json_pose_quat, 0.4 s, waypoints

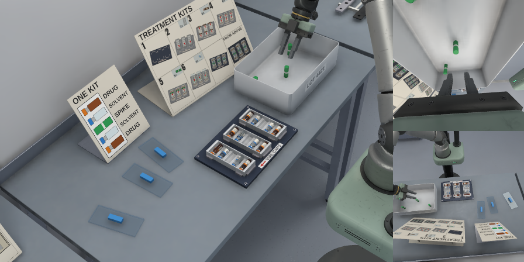R 536 -211 122, 0 57 -82, -100 -2 -1, 28. Camera -238 1083 1312, 48 -50 -72, -77 -64 -6
{"arm": {"position": [0.536, -0.211, 0.122], "rotation": [0.213, -0.683, 0.666, 0.209], "gripper": 0.028}}

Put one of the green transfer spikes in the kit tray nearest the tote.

{"arm": {"position": [0.540, -0.241, 0.072], "rotation": [0.233, -0.675, 0.657, 0.240]}}
